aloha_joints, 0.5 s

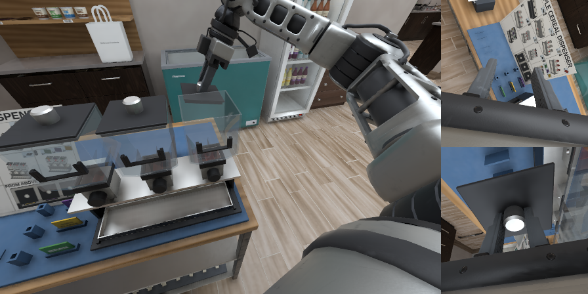R joints 97 48 -77 76 -72 90 -43, 535 -233 323, 12 42 -90, -96 28 0, 29. L joints 150 64 -102 108 90 -105 -100, 411 354 511, 58 27 -76, 62 -76 20, 51. Torso joints 486. Base. Head -31 43. Camera 112 -42 515, 63 -38 -68, -51 -86 0
[2.611, 1.114, -1.788, 1.886, 1.566, -1.835, -1.753, 0.46, 1.686, 0.846, -1.340, 1.331, -1.256, 1.568, -0.743, 0.26, 0.486, 0.000, 0.000, 0.000, -0.534, 0.742]

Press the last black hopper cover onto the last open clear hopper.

[2.612, 1.114, -1.788, 1.886, 1.566, -1.835, -1.753, 0.46, 1.856, 0.877, -1.276, 1.515, -1.177, 1.754, -0.507, 0.17, 0.486, 0.000, 0.000, 0.000, -0.532, 0.742]
